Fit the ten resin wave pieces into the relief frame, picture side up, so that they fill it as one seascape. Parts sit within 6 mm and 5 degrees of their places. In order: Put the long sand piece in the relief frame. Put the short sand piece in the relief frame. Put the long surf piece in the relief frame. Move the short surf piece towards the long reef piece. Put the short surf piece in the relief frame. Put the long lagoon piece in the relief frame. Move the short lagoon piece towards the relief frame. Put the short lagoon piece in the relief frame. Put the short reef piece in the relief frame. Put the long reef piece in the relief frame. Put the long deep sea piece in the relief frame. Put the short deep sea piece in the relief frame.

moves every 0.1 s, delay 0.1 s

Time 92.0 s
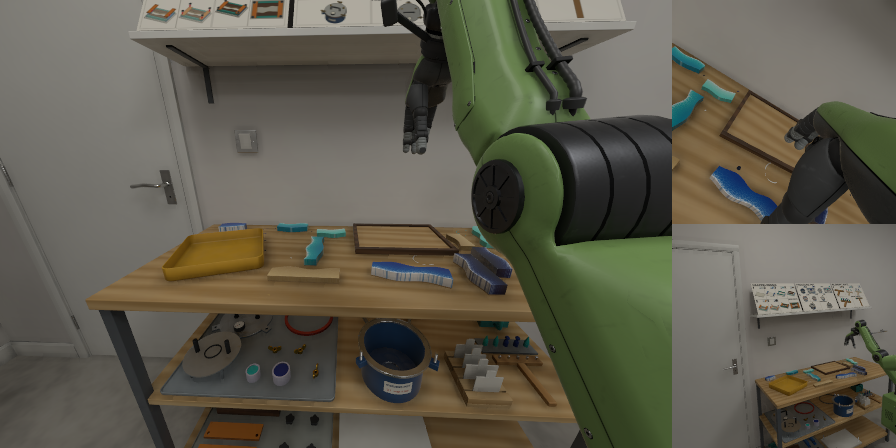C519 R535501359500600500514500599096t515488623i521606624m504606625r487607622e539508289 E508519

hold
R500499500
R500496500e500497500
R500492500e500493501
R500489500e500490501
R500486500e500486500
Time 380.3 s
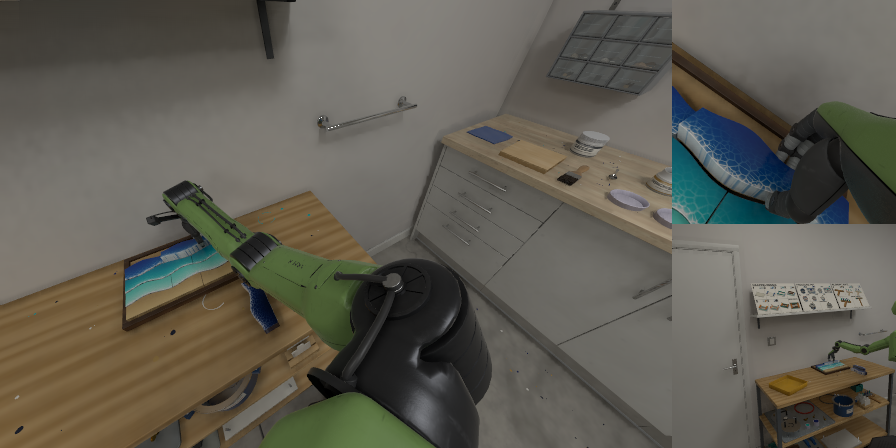C546 R388642369504598481441517579029t515524624i524569626m507567625r490543556e461595316 E443546

hold
hold
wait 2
R499500499499500500500
R499501499
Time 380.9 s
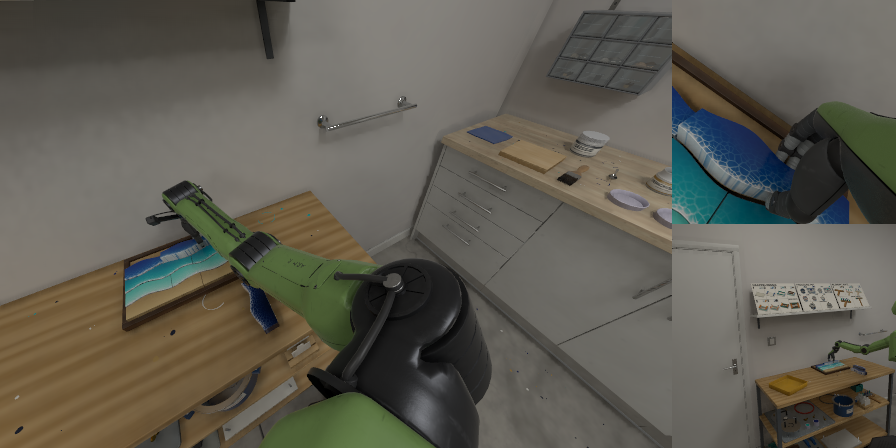C546 R388642369504598481441517579029t514524624i524569626m507567625r490543556e461595316 E443546

R499501499
R499501499500500500500
hold
R498500499
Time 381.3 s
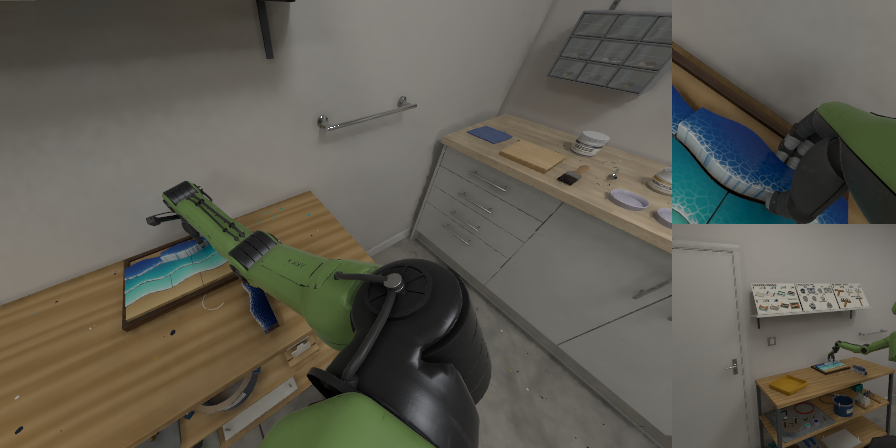C546 R388643368504598481441518579029t514524624i524569626m507567625r490543556e460594316 E443546

R498500499
R499501499t507537485
R499501498
R499501498
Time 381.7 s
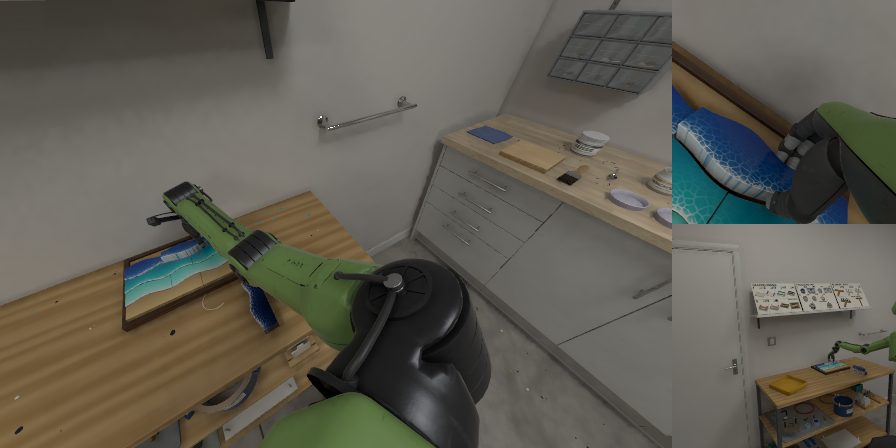C546 R388643369504598481441518579029t514524624i524569626m507567625r490543556e460594316 E443546

hold
R499501498
R499502498
R499499499
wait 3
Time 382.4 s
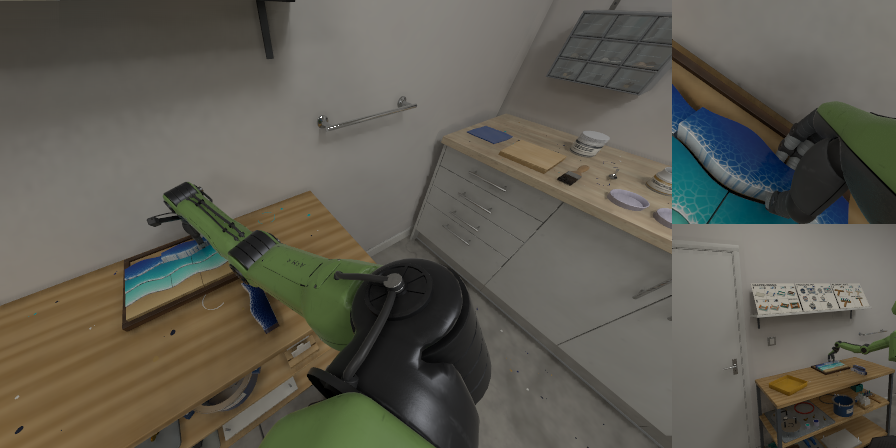C546 R388643369504598481441518579029t514524624i524569626m507567625r490543556e460594316 E443546

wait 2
R499500499t506532489i498482494m499485494
Rt502514497i499492498m499494498
Rt500499500i500501500m500501500
Rt500499500i500502500m500502500
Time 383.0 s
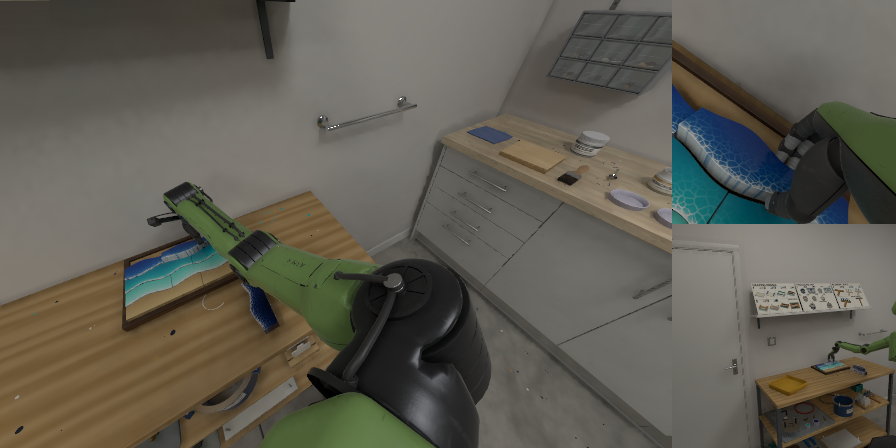C546 R388643369504598481441518579031t514523625i524570626m506568625r490543556e460594316 E443546

Rt501498500i500503500m500503500
R500499499t501497500i500504500m500504500
R501500499r500498504
Rt500499500i500500499r500499505
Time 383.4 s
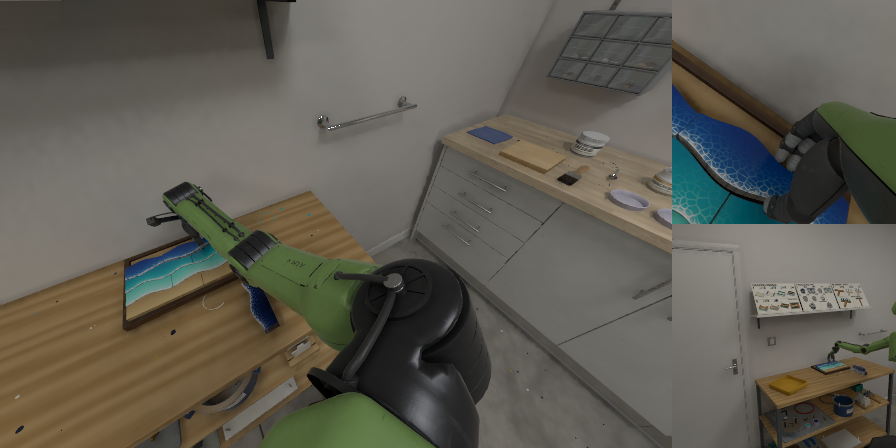C546 R387643369504598481441518579038t515520625i524574626m506572625r490543556e460594316 E443546

Rt500501500i500499500r500499505
Ri500499500r500499505
Rr500499504
Rt500501500i500499500r500499503
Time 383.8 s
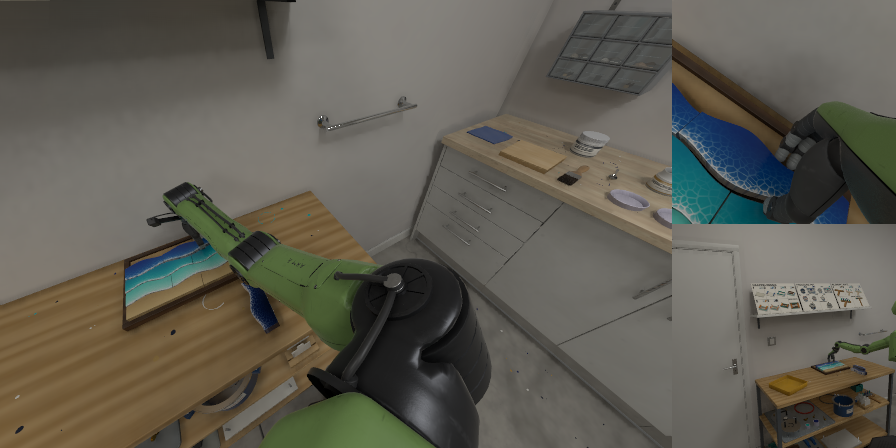C546 R388643368504598481441518579038t515520625i524574626m506573625r490541563e461594316 E443546

Rr500499502
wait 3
R501500498
R501500497
R502500497
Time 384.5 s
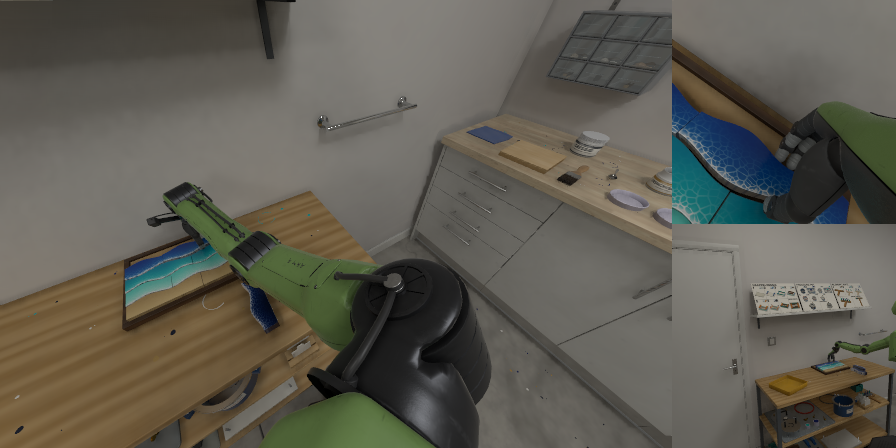C546 R388643368504598481441518579038t515520625i524573626m506573625r490540566e461595316 E443546

R501500497
R501500496
hold
R501500497
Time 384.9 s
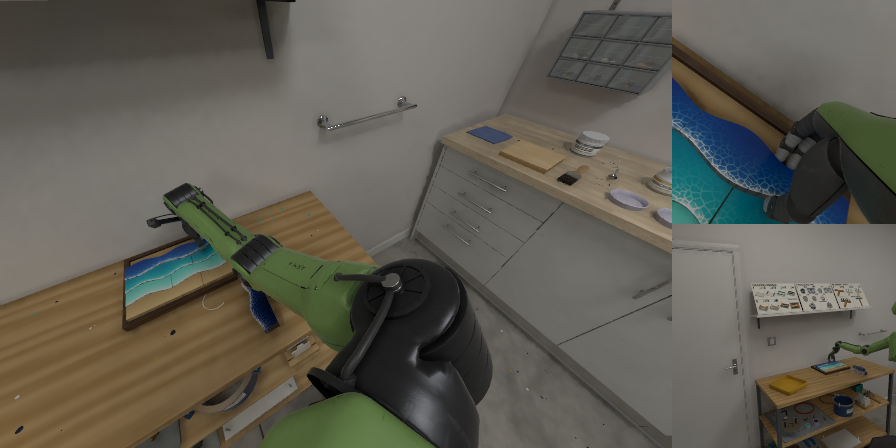C546 R388643367504598481441518579038t515520625i524573626m506573625r490540566e461596315 E443546

Ri500499499
hold
R500500498i500498499
R501500498
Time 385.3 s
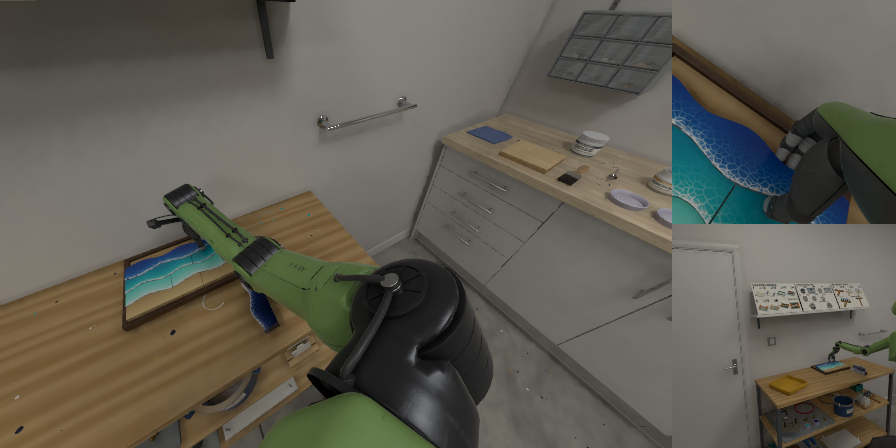C546 R389643367504598481441518579038t515520625i524574625m506573625r490540566e462597315 E443546

Ri500497500
hold
Ri500496500
R499499501m500499500
R498498502i500495500
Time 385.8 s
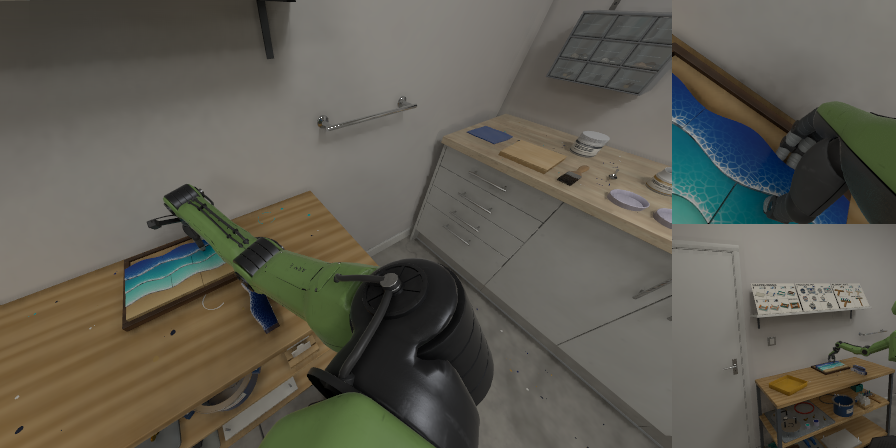C546 R389643366504598481441518579038t515520625i524575625m506573625r490540566e462598315 E443546

R498496502
R498495501
R499494501
R499496500
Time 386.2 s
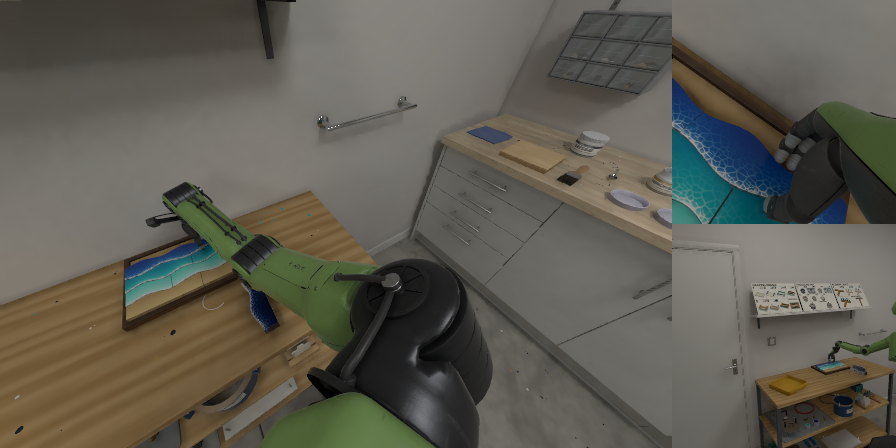C546 R388642367504598481441518579036t515520625i524571626m506573625r490540566e461596315 E443546

R500498500i500500499
Ri500502500
Ri500503500
hold
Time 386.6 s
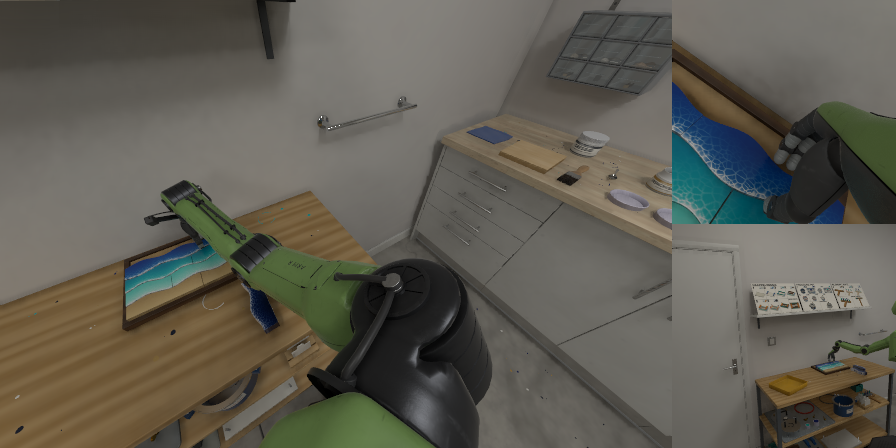C546 R388641367504598481441518578036t515520625i524571625m506573625r490540566e461596316 E443546

hold
R500497500
R500490500e500490500
R500481500e500481500
R500475499e500475500
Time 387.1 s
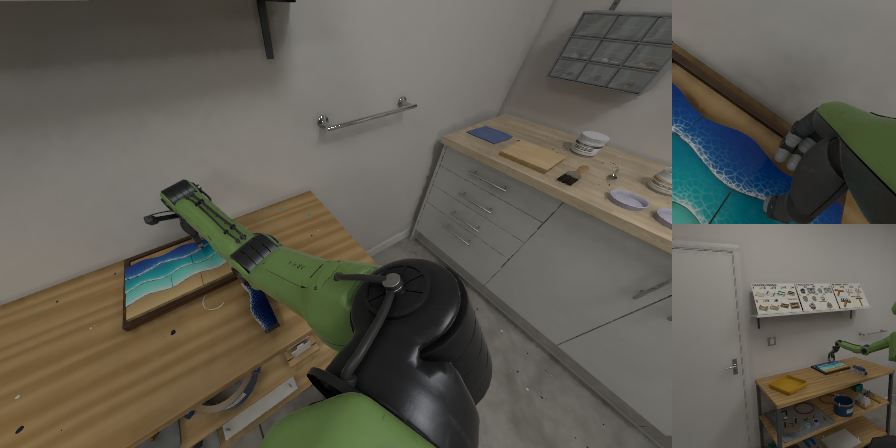C546 R388641367504598481441518578037t515520625i524573625m506573625r490540566e461596316 E443546

R500475499e500476500
R500477500e500477500
R500483500e500480500
hold
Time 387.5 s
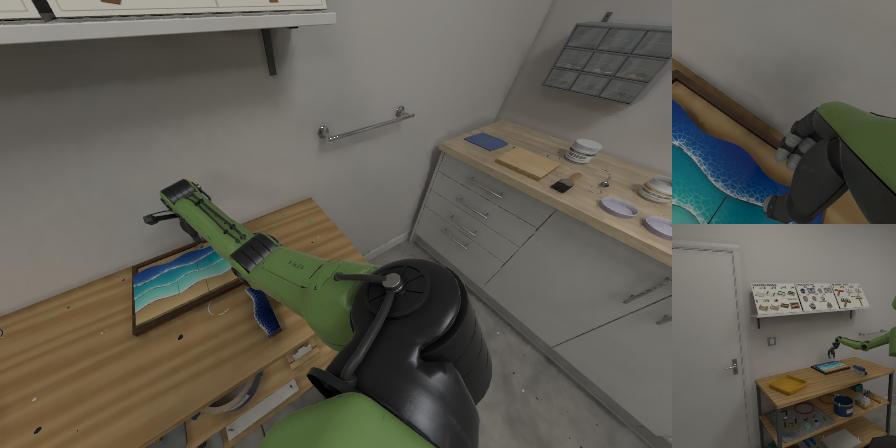C546 R388640367504598481441518579037t515520625i524573625m506573625r490540566e461595316 E443546

hold
hold
hold
hold
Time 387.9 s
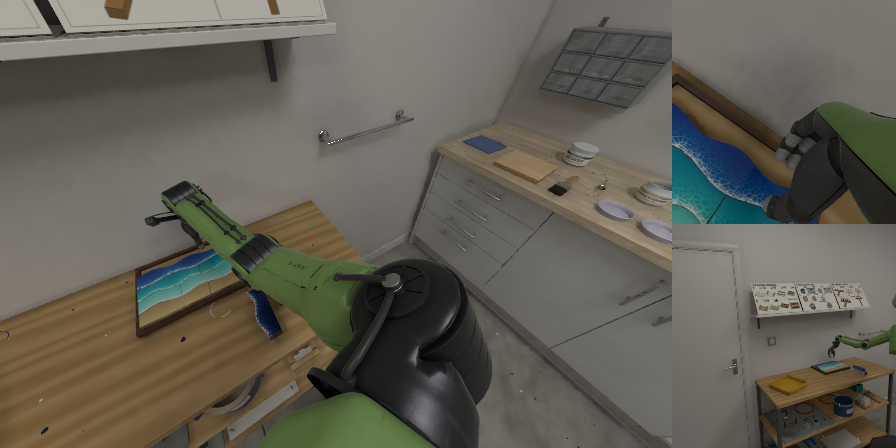C546 R388641367504598481441518578037t515520625i524573625m506573625r490540566e461596316 E443546

hold
B497500506
B491500517
B484500531
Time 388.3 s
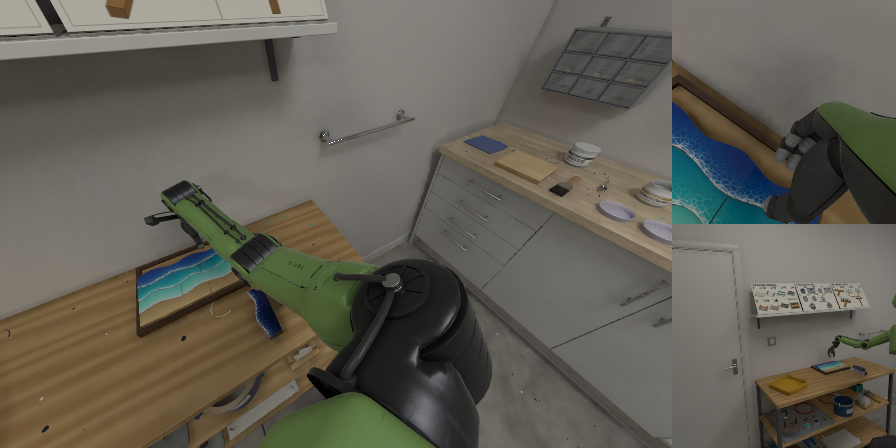C546 R388641367504598481441518578037t515520625i524573625m506573625r490540566e462596316 E443546

R500498498 B477499543
R500498497500499500500 B472499554
B467498563
B463498571
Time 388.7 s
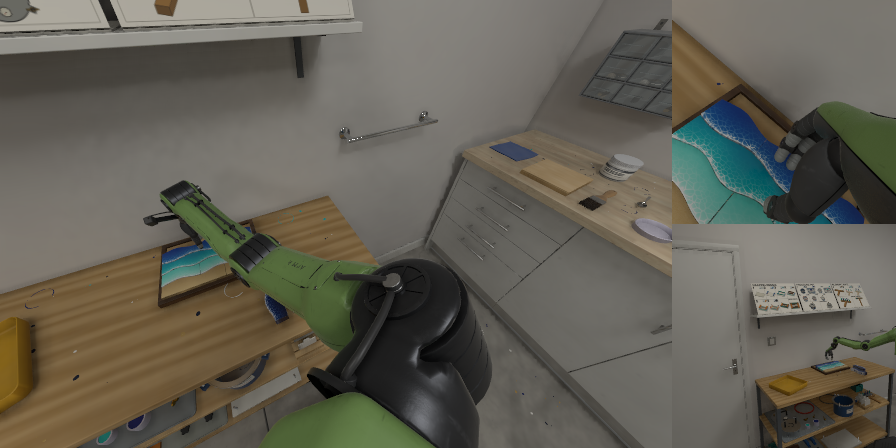C546 R388641367505598481440518578037t515520625i524573625m506573625r490540566e462595317 E443546

R500499499 B459497577
R500499499 B457497580
B456497582
B457497582
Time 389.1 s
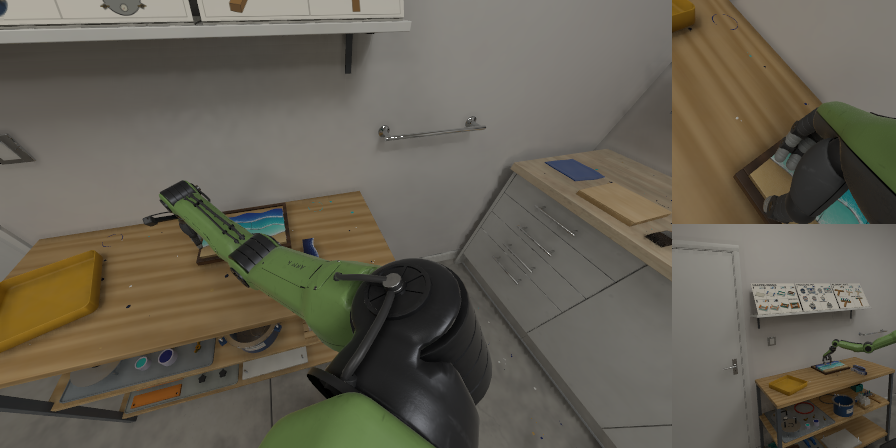C546 R388641367505598481440518578037t515520625i524573625m506573625r490540566e462595318 E443546

B458497581
B460497576
B463497569
B467498561
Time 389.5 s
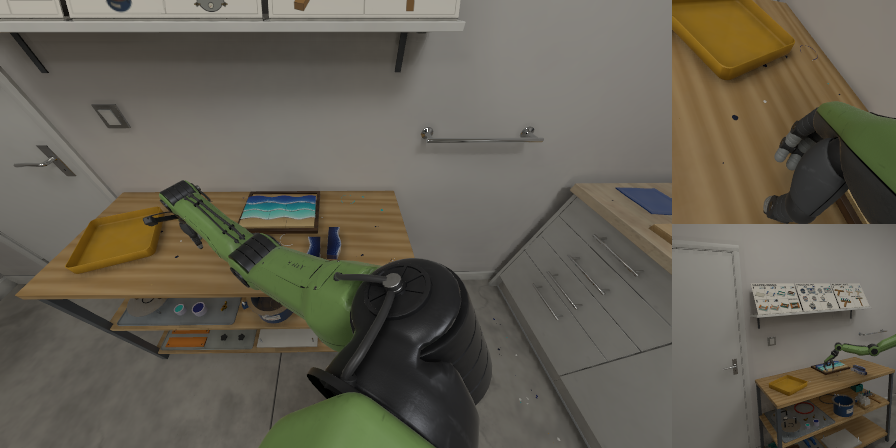C546 R388641367505598481440518578037t515520625i524573625m506573625r490540566e462595318 E443546

R500500501 B472498550
R500501502 B478499539
R500501501 B485499529
R500501501 B492499515
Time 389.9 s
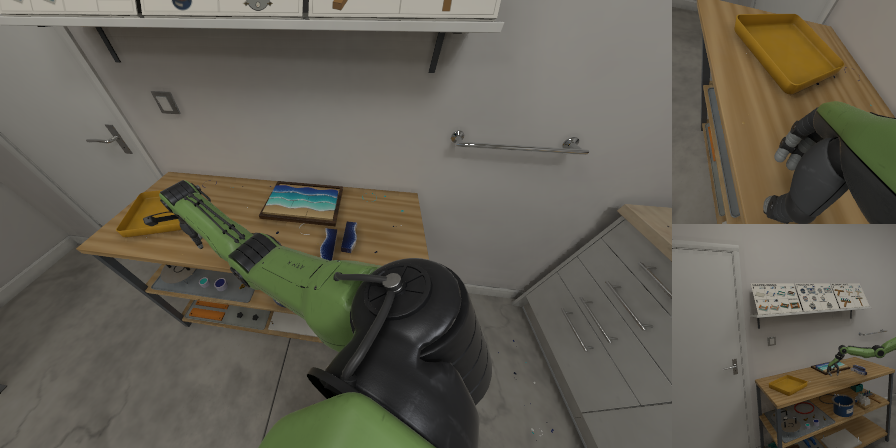C546 R388641367505598481440518578037t515520625i524573625m506573625r490540566e461595317 E443546

R500501502500501500500
hold
R500500501500500500500
hold
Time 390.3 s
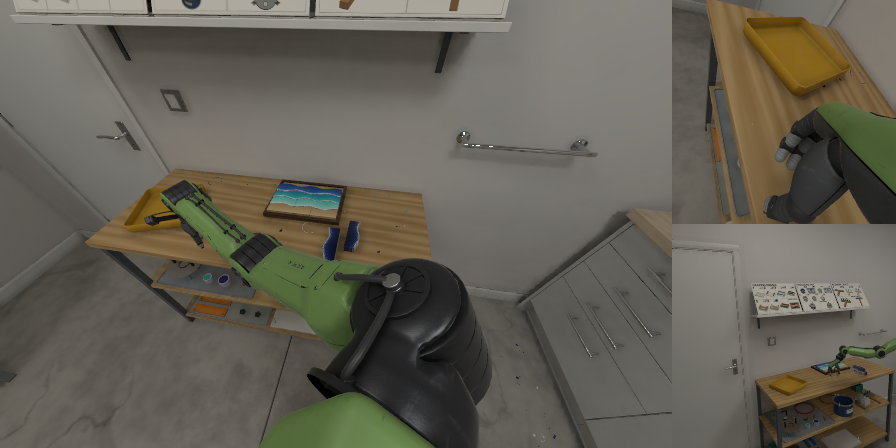C546 R388641367504598481441518578037t515520625i524573625m506573625r490540566e461595315 E443546

hold
B500500500
hold
hold
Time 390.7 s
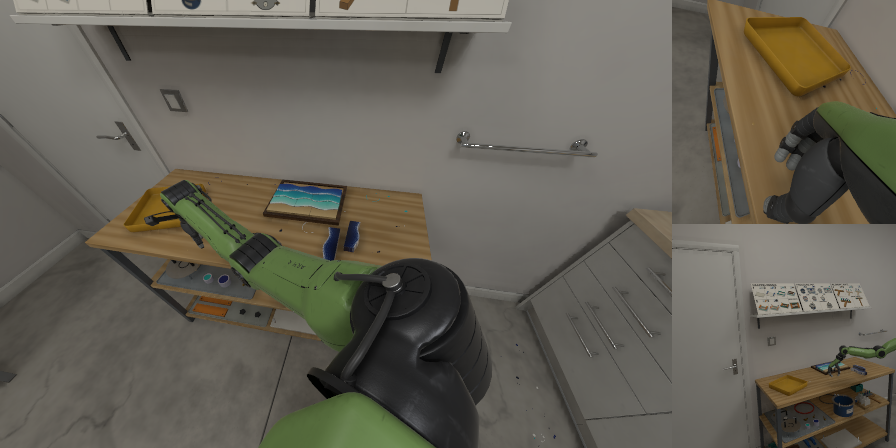C546 R388641367504598481440518578037t515520625i524573625m506573625r490540566e461595316 E443546

hold
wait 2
R500497500e500497500
R500491500e500491500
R500482500e500483500
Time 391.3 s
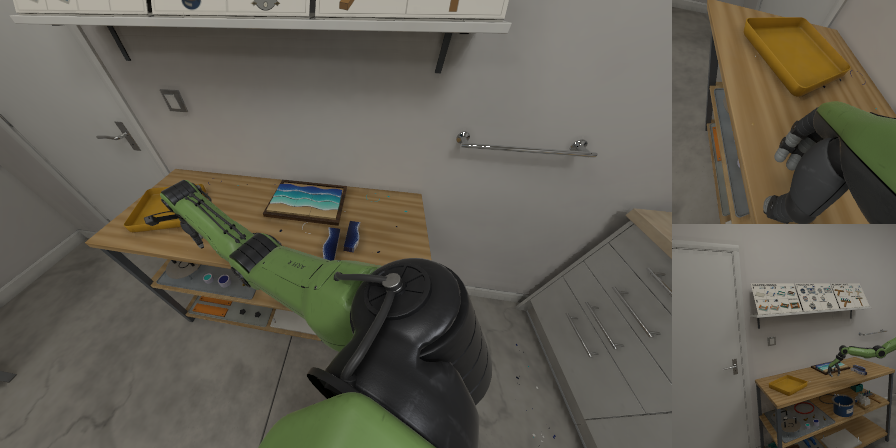C546 R388641367504598481440518578037t515520625i524573625m506573625r490540566e461596316 E443546

R500475500e500478500
R501472500e500477500
R501474500e500477500
R500477500e500477500
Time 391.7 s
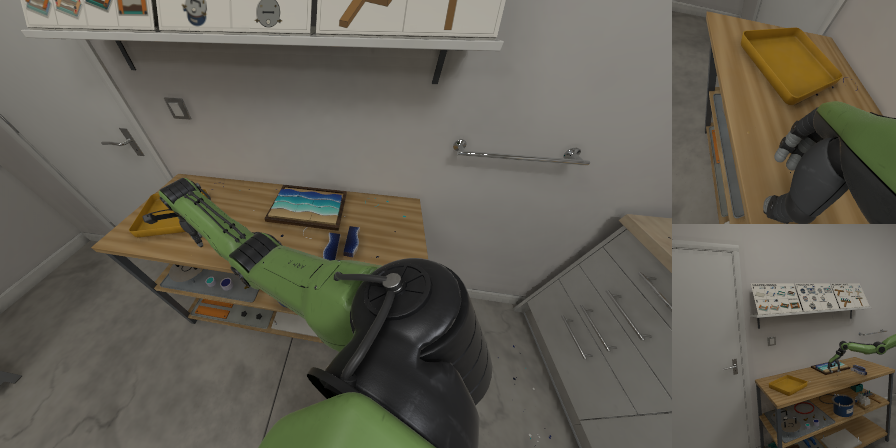C546 R388639368504598481440518578037t515520625i524573625m506573625r490540566e461596316 E443546

R500480500e500478500
R500478500e500479500
R500479499e500479500
R500478500e500478500
